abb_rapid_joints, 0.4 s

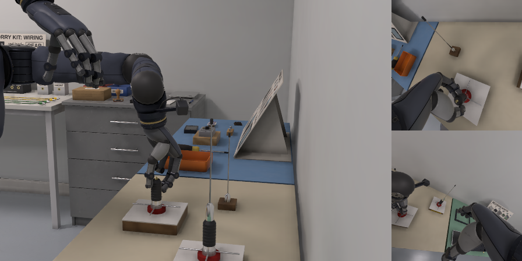R joints 112 28 -77 104 -101 99 -106, 509 -60 349, 0 0 -100, 100 0 0, 96, tips 15 -12 123, 21 106 124, 4 106 125, -13 107 122, -28 104 102. L joints 88 32 -90 89 79 -97 130, 563 143 89, -12 -40 -91, -27 -87 42, 25, tips 15 -23 124, 23 -64 125, 6 -62 126, -10 -40 67, -22 -39 59. Torso joints 678. Camera 1081 -709 450, -43 87 -23, 89 45 1
T_ROB_R: MoveAbsJ [112.4,28.3,-77.1,104.1,-101.1,98.6,-106.4], vmax, fine, tool0;
T_ROB_R: g_MoveTo 96.0;
T_ROB_R: Set_thumb [15.0,-11.9,123.1];
T_ROB_R: Set_index [21.1,105.6,124.2];
T_ROB_R: Set_middle [3.9,106.2,125.3];
T_ROB_R: Set_ring [-12.5,106.7,121.6];
T_ROB_R: Set_little [-28.2,104.4,102.2];
T_ROB_L: MoveAbsJ [87.7,32.2,-89.6,89.4,78.7,-96.9,129.6], vmax, fine, tool0;
T_ROB_L: g_MoveTo 24.6;
T_ROB_L: Set_thumb [15.3,-23.3,124.2];
T_ROB_L: Set_index [23.5,-63.6,125.1];
T_ROB_L: Set_middle [6.1,-62.2,125.6];
T_ROB_L: Set_ring [-9.8,-40.3,66.6];
T_ROB_L: Set_little [-21.7,-38.7,59.3];
Set_torso [677.5];

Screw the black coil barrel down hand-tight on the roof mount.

T_ROB_R: MoveAbsJ [111.8,28.7,-77.4,104.9,-101.6,98.3,-106.0], vmax, fine, tool0;
T_ROB_L: MoveAbsJ [87.5,33.5,-90.5,89.4,75.8,-88.0,88.9], vmax, fine, tool0;
T_ROB_L: g_MoveTo 6.6;
T_ROB_L: Set_thumb [16.3,-41.5,119.6];
T_ROB_L: Set_index [22.7,-56.4,122.9];
T_ROB_L: Set_middle [6.1,-52.1,121.9];
T_ROB_L: Set_ring [-9.8,-40.3,64.1];
T_ROB_L: Set_little [-20.7,-39.7,56.8];
Set_torso [683.3];
